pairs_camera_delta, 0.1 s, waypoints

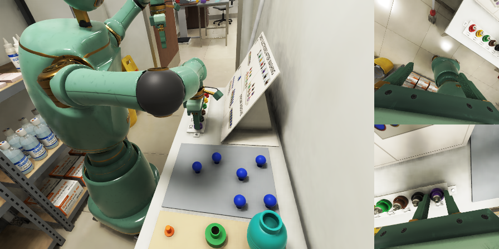R 43 -7 758, 12 79 60, -19 61 -77, 35. L -110 -392 924, 11 79 61, 10 60 -79, 110. Camera 489, -11 -79 -61

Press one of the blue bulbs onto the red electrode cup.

R: position x=-3 y=-17 z=-26 rotation rx=+0.2 ry=+0.7 rz=+0.3 | L: position x=+0 y=+0 z=+0
